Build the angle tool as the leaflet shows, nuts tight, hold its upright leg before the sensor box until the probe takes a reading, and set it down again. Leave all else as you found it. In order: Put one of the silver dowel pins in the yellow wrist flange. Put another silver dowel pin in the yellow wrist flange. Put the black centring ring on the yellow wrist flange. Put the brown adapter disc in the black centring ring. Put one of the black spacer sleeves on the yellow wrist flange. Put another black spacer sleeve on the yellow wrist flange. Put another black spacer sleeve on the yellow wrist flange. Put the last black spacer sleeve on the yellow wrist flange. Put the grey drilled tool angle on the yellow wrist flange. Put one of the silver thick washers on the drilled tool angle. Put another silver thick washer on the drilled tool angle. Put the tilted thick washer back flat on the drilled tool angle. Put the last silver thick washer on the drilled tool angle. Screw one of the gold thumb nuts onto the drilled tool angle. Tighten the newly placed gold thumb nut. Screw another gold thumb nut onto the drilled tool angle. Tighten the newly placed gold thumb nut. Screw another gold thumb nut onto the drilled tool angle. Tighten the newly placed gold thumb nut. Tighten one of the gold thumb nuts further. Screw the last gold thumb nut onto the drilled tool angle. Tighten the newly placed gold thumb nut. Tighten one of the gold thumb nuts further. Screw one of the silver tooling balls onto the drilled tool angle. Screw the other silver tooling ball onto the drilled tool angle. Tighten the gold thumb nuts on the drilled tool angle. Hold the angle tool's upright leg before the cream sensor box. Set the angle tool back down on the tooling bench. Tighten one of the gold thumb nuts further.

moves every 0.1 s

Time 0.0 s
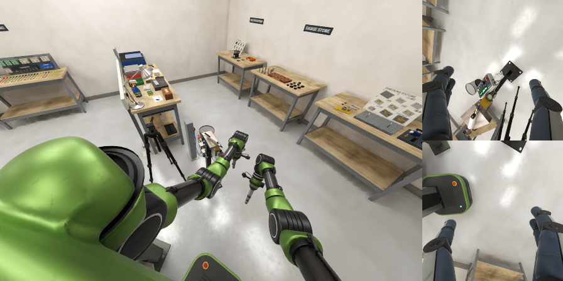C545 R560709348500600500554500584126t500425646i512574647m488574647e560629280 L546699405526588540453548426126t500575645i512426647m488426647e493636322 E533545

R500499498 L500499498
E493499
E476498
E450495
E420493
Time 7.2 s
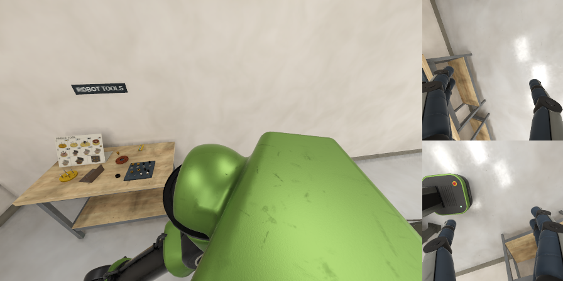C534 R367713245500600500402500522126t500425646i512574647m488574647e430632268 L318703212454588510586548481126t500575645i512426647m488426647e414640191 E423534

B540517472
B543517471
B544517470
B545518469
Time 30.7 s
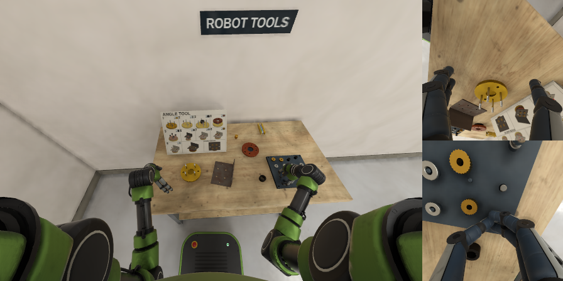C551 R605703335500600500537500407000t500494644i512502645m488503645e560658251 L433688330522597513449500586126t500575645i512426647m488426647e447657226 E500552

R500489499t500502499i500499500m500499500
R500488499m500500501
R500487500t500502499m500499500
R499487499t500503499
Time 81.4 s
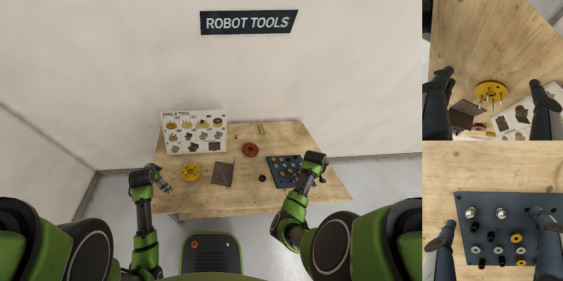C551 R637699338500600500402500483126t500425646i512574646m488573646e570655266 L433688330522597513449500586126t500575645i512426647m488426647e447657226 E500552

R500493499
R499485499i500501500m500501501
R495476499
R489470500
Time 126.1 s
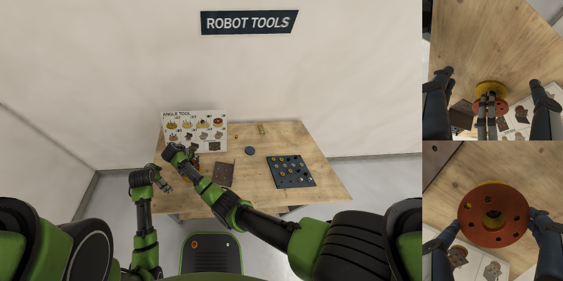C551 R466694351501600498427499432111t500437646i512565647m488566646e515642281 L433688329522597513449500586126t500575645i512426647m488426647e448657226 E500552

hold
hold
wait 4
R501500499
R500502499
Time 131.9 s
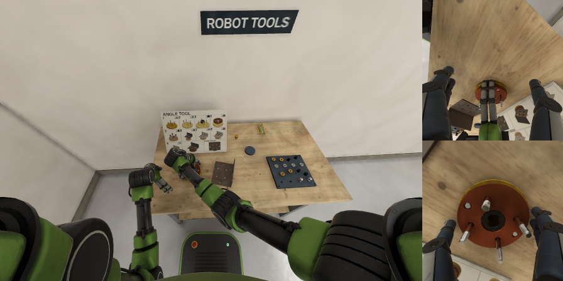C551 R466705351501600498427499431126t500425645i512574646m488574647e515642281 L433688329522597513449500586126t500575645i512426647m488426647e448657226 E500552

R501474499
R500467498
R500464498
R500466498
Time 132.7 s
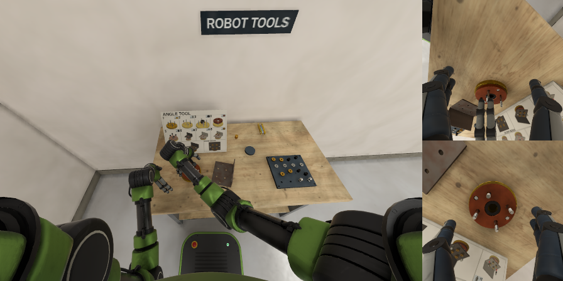C551 R466688351501600498427499431126t500425645i512574646m488574646e515641281 L433688329522597513449500586126t500575645i512426647m488426647e448657226 E500552

hold
hold
hold
R506496499t500509500i500491500m500491500
R513493499t500513500i500488500m500488500
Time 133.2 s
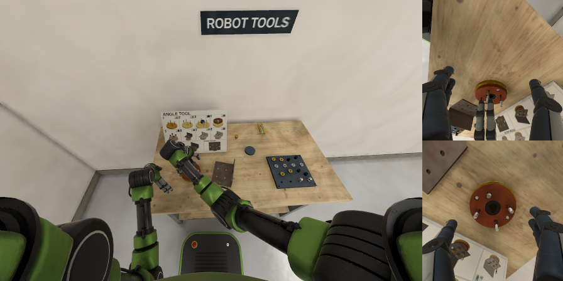C551 R467687351501600498427499431121t500430646i512569647m488569647e515641281 L433688329522597514449500586126t500575645i512426647m488426647e448657226 E500552

R524489499t500512500i500489500m500489500
R534487499t500511500i500489500m500489500
R547487500t500512500i500489500m500489500
R557488500t500512500i500489500m500489500
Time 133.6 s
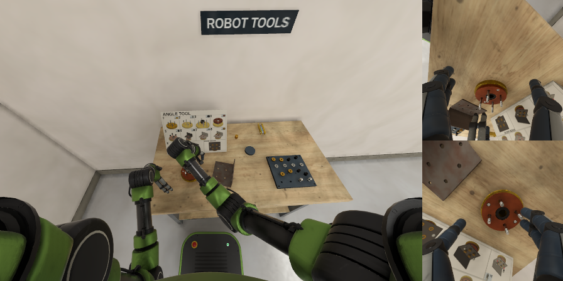C551 R475684351501600498427499431096t500443646i512556647m488556647e520645279 L433688329522597513449500586126t500575645i512426647m488426647e448657226 E500552

R566493499t500511500i500489500m500489500
R571497497t500512500i500489500m500489500
R574499497t500512500i500489500m500489500
R575499498t500512500i500488500m500488500
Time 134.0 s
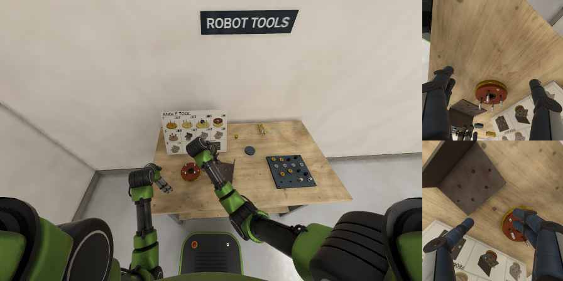C551 R499683351500600498427499431064t500460646i512541647m488541647e532651273 L433688329522597513449500586126t500575645i512426647m488426647e448657226 E500552

R575499499500502499500t500512500i500488500m500488500
R574499499500503499500t500512500i500488500m500488500
R574500499501504499500t500512500i500488500m500488500
R574502498501504500500t500508500i500487500m500487500
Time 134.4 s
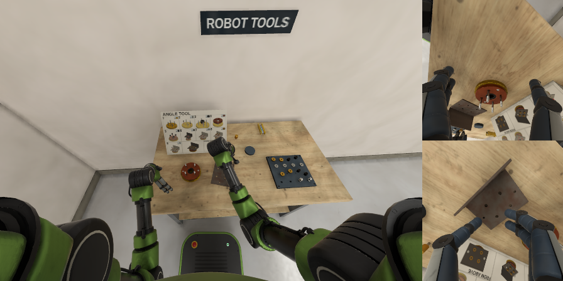C551 R519683351501600498426499433039t500473646i512529647m488529647e542655268 L433688329522597514449500586126t500575645i512426647m488426647e448657226 E500552

R574502498501504500500t500506500i500494500m500494500
R574501498500505500500t500504500i500494500m500494500
R573500499500505499500t500507498i500495499m500495499
R572500500501505499500t500501500i500498500m500498500
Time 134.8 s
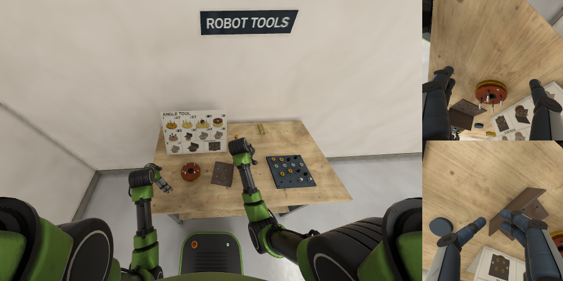C551 R545683351500600498422499437021t500481645i512519647m488519647e549657263 L433688330522597514449500586126t500575645i512426647m488426647e447657226 E500552

R571499500501504499500
R570499500501504499500
R572498498501504500500
R574498497501505500500
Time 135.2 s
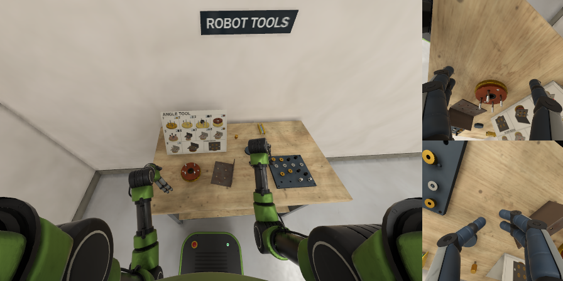C551 R568683352500600499419499441023t500479646i512519647m488520647e553657261 L433688330522597514449500586126t500575645i512426647m488426647e447657226 E500552

R575498497501505500500
R575499498501505499500
R574500499500505499500
R573500500500504499500
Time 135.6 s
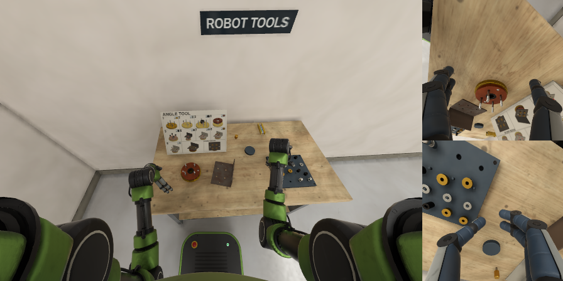C551 R591683352499600499416499445023t500479646i512520647m488520647e558657263 L433688330522597514449500586126t500575645i512426647m488426647e447657226 E500552

R572500499501504499500
R571500498501504499500
R568501498501504499500
R564504499
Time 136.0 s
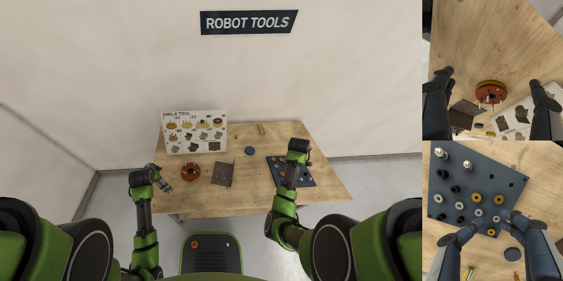C551 R613683352500600500414499449023t500479646i512520647m488520647e564655267 L433688330522597514449500586126t500575645i512426647m488426647e447657226 E500552

R560511499
R554519499
R548523498
R540524498
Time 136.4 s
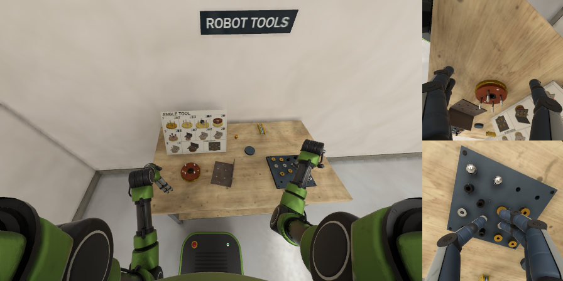C551 R631689352500600499414499450023t500479646i512520647m488520647e571653271 L433688329522597514449500586126t500575645i512426647m488426647e447657226 E500552

R530524498
R520522499
R511519499
R506515499
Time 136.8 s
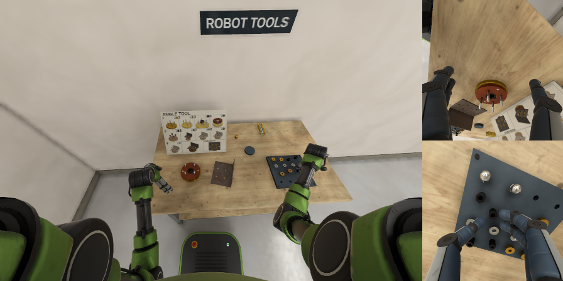C551 R637696352500600500414500450023t500479646i512520647m488520647e574652272 L433688329522597514449500586126t500575645i512426647m488426647e447657226 E500552

R502509499
hold
hold
hold
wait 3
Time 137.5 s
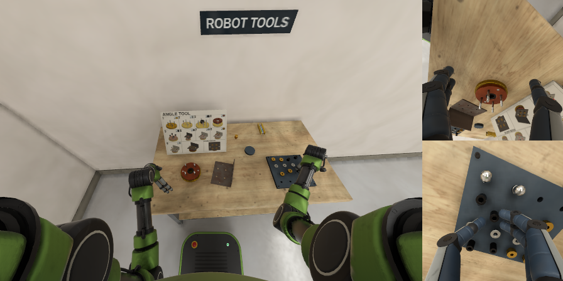C551 R638698352500600500414500450023t500479646i512520647m488520647e574652272 L433688329522597513449500586126t500575645i512426647m488426647e447657226 E500552

hold
hold
R498499499
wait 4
R499500500
R498502501
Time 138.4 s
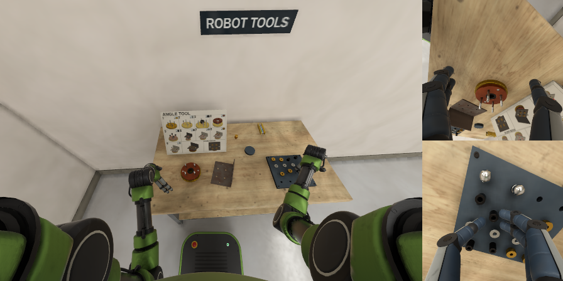C551 R637698352500600500414500450023t500479646i512520647m488520647e573652272 L433688329522597513449500586126t500575645i512426647m488426647e447657226 E500552

R498504501
R498507501
R498509500
R498510500
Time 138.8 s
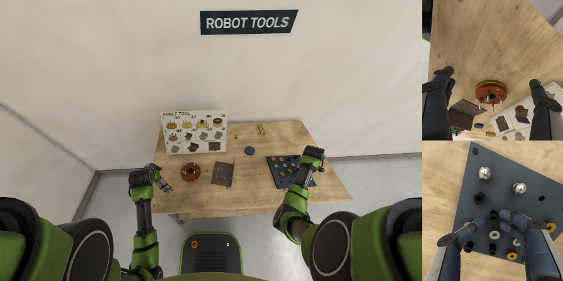C551 R637700352500600500414500450023t500479646i512520647m488520647e573652272 L433688329522597513449500586126t500575645i512426647m488426647e447657226 E500552

R498508500
R499505500
hold
hold
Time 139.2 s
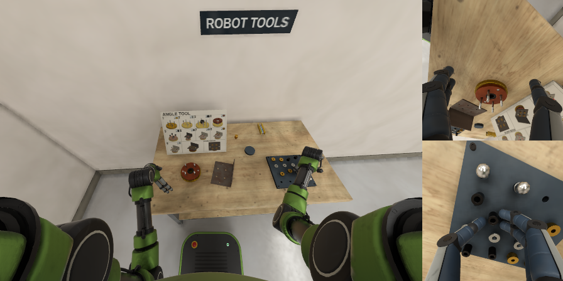C551 R637702352500600500414500450023t500479646i512519647m488520647e573652272 L433688329522597513449500586126t500575645i512426647m488426647e447657226 E500552

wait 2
Rt500505500i500496500m500495500
Ri500495500
Rt500506500i500495500m500494500
Rt500506500i500495500m500494500
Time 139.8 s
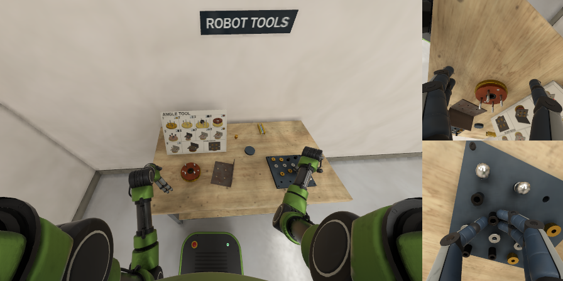C551 R637703352500600500414500450014t500484646i512515647m488515647e573652272 L433688329522597513449500586126t500575645i512426647m488426647e447657226 E500552

Rt500503500i500495500m500494500
Rt500500499i500500499m500494500
Ri500500499m500494499
Rm500494499
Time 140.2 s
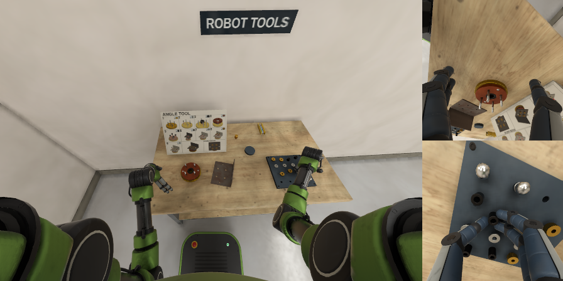C551 R637703352500600500414500450010t500485646i512515647m488509647e573652272 L433688330522597514449500586126t500575645i512426647m488426647e447657226 E500552

Rt500508498i500493498m500497498
Rt500512496i500490497m500494497
Rt500512496i500489497
Ri500488496
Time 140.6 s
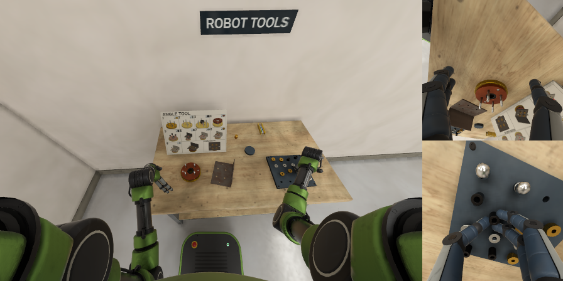C551 R637703352500600500414500450005t500488645i512515647m488505645e573652272 L433688329522597513449500586126t500575645i512426647m488426647e447657226 E500552

hold
R499497499i500487495
R499492499m500497499
R498482499
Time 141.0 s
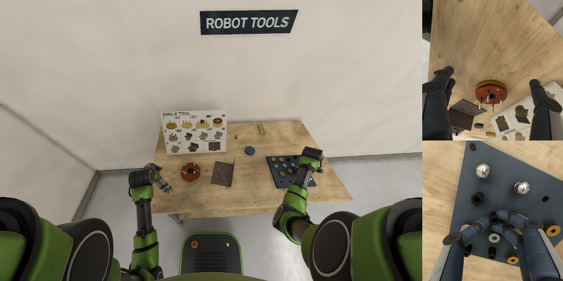C551 R637702352500600500414500450004t500488645i512515647m488504645e573652272 L433688329522597513449500586126t500575645i512426647m488426647e447657226 E500552

R498472499
R493465500
R484462500
R472463500
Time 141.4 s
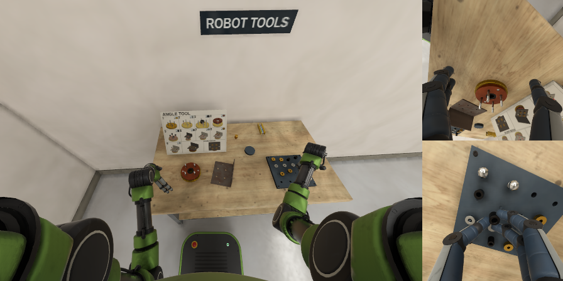C551 R635693353500600500414500450004t500488645i512515647m488504645e573652272 L433688329522597513449500586126t500575645i512426647m488426647e447657226 E500552

R461466499
R451473499t500510496i500485494
R443482500t500511495i500484493m500496498
R436491501500498501500t500513494i500483493m500495498
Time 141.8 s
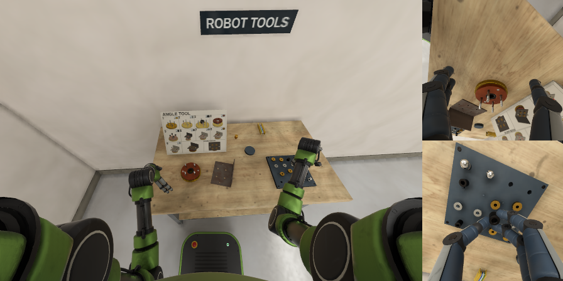C551 R621684353501600500414501450004t500488645i512515647m488504645e568654270 L433688329522597513449500586126t500575645i512426647m488426647e447657226 E500552

R431497503500497501500
R427500503500496501500m500497499
R425500502500496500500i500482493m500499500
R425499501500496500500
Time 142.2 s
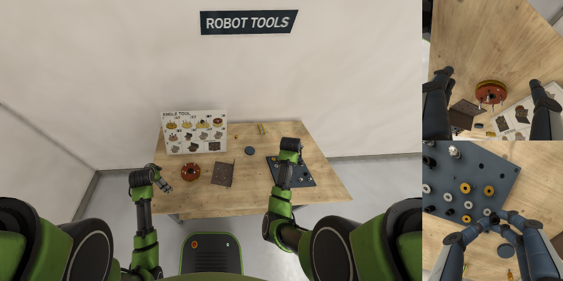C551 R599683354500600500415501447002t500489644i512515647m488501644e561656266 L433688329522597513449500586126t500575645i512426647m488426647e447657226 E500552

R427499501500496501500
R428499501500496501500
R427500501499496501500
R426500502500495501500i500481492
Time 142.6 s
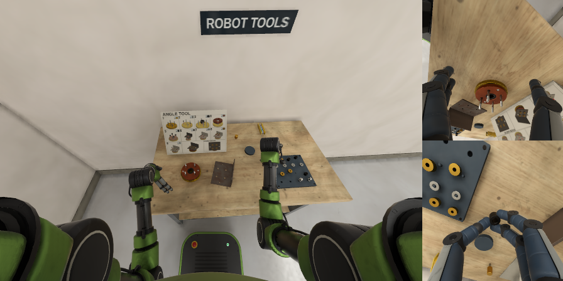C551 R576683354500600500418501443002t500489644i512515647m488502645e555657263 L433688330522597513449500586126t500575645i512426647m488426647e447657226 E500552

R424499502500495501500
R423499502500495501500
R422499501500496501500i500481491m500501500
R424499500500496500500
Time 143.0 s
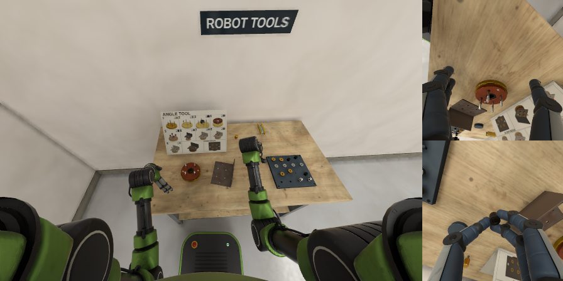C551 R555683355500600500421500439002t500489644i512515647m488502645e551656264 L433688330522597513449500586126t500575645i512426647m488426647e447657226 E500552

R426500500500496500500
R428500501500496501500
R427500503500496501500
R426500503499496501500
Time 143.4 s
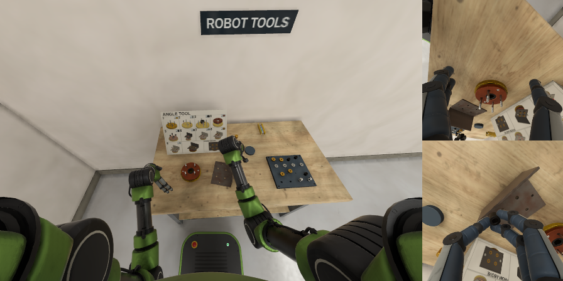C551 R529683356500600500424501436002t500489644i512515647m488502644e545655268 L433688330522597513449500586126t500575645i512426647m488426647e448657226 E500552

R425499503
R425498502
R426497502500499501500
R428497502
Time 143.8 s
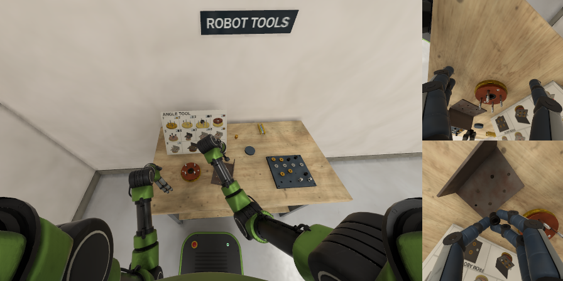C551 R505683357501600500425500434002t500489644i512515647m488502644e535651274 L433688329522597513449500586126t500575645i512426647m488426647e448657226 E500552

R429497503
R433498502
R437498501t500511495m500502501
R442499501
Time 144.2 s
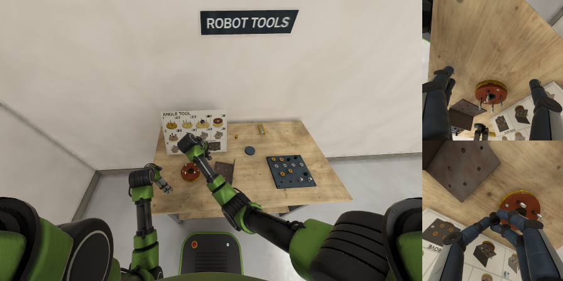C551 R484683358500600500425500433002t500489644i512515647m488502644e524645281 L433688329522597513449500586126t500575645i512426647m488426647e448657226 E500552

R446500501
R452502501
R459504501
R467507500
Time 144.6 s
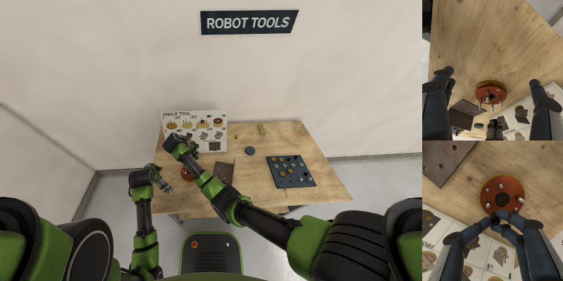C551 R467684358500600500425500433002t500489644i512515647m488503645e514638285 L433688329522597513449500586126t500575645i512426647m488426647e448657226 E500552

R475509500
R482510499
R488510498i500480490m500502501
R493507498
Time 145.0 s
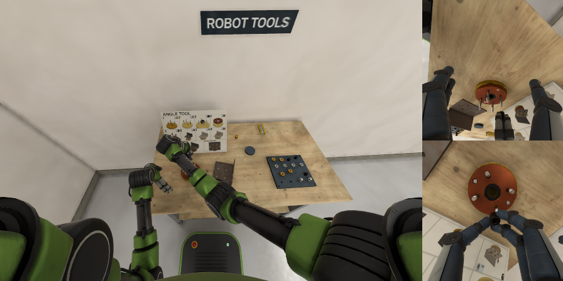C551 R460687358500600500425500433002t500489644i512515647m488503645e509635287 L433688329522597513449500586126t500575645i512426647m488426647e448657226 E500552

R496505498i500481491
hold
R500500499
hold
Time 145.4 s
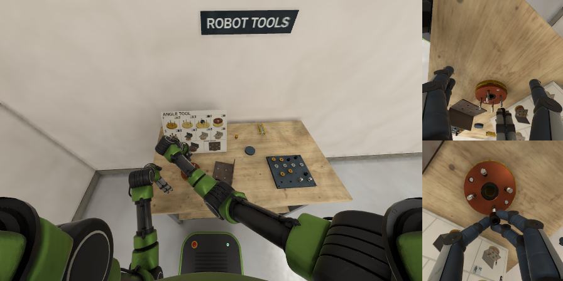C551 R459688358500600500425500433002t500489644i512515647m488503645e509634287 L433688329522597513449500586126t500575645i512426647m488426647e448657226 E500552

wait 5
R502499499
hold
hold
R502499499
hold
hold
hold
hold
R501500498499500501500
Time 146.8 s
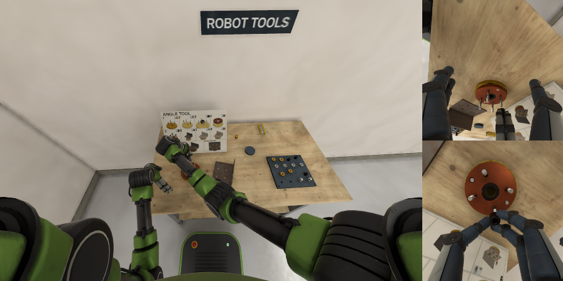C551 R459688358500600500425500433002t500489644i512515647m488503645e509634287 L433688329522597513449500586126t500575645i512426647m488426647e448657226 E500552

R501500497497500503500
R501501497496500504500
R501501498496500504500
hold
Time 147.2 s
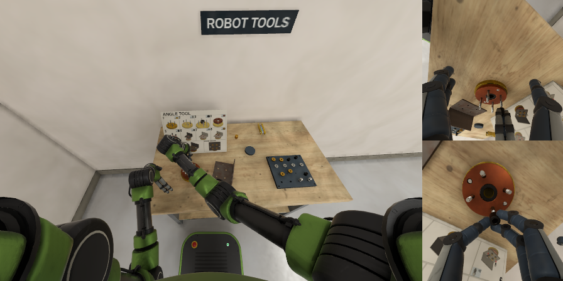C551 R459689357497600496426495433002t500489644i512515647m488503645e510635287 L433688329522597513449500586126t500575645i512426647m488426647e448657226 E500552

hold
hold
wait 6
R501500500
R501501499
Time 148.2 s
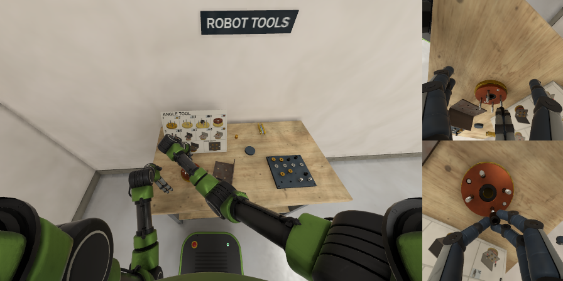C551 R459689357496600495426494433002t500489644i512515647m488503645e510635287 L433688329522597513449500586126t500575645i512426647m488426647e448657226 E500552

hold
R501502499
R501502499
R500503499
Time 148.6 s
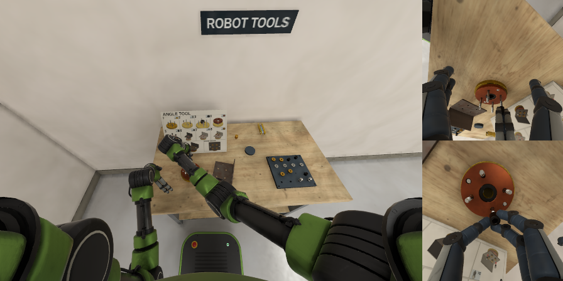C551 R459690357496600495426494434002t500489644i512515647m488503645e510635287 L433688329522597513449500586126t500575645i512426647m488426647e448657226 E500552

R500503499
R501504499
R501505499
R502505499
